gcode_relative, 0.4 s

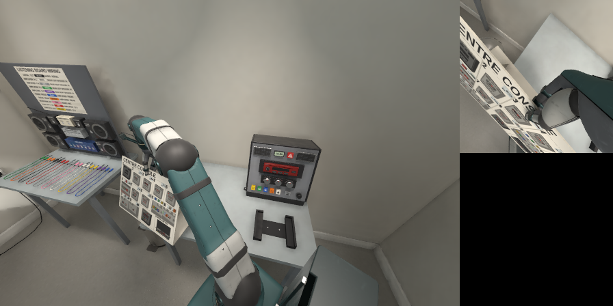R 632 -54 313, -19 57 -80, 25 -76 -60, 0, tips 16 41 124, 19 53 124, 6 52 126. Base. Head -50 36. Camera -3 106 808, 52 -62 -58, -77 -64 0

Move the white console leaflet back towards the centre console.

G91 G1 X-26.2 Y-41.5 Z3.5 A-0.4 B-0.2 C3.1 S0.0
